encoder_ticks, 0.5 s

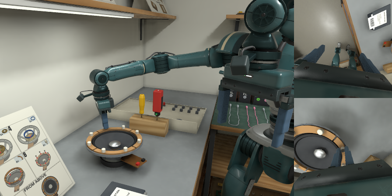R joints 68 58 -73 61 82 -88 16, 499 -488 116, -8 3 -100, -24 -97 0, 13. L joints 102 32 -83 96 -78 102 -115, 456 121 336, 0 0 -100, 0 -100 0, 110. Torso joints 464. Base. Camera 852 353 524, -53 -79 -30, -83 55 2
2826,2711,1223,2743,2985,1042,2225,13,3208,2415,1101,3137,1155,3207,743,110,464,0,0,2048

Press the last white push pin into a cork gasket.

2823,2707,1223,2735,2984,1045,2220,0,3208,2413,1101,3134,1155,3208,742,110,464,0,0,2048
